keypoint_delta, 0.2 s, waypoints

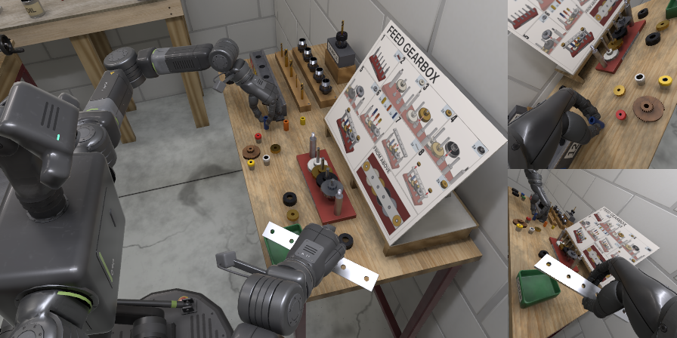R 54 644 353, 20 93 31, 51 -37 77, 26, tips 15 25 124, 23 66 125, 6 67 125, -10 43 56, -22 42 51. L -39 735 851, 0 100 0, -96 0 29, 6, tips 15 -35 124, 24 -54 126, 6 -58 125, -10 -41 57, -21 -41 52. Base. Camera 782, -8 74 66, 99 10 0

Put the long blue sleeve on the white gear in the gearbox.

R500500500507493512492504489t502525492i498487496m500490497r500500500l500500500 L500493500507501498494500502t501490497i498507498m500505498r499499499l500500500 B500500500
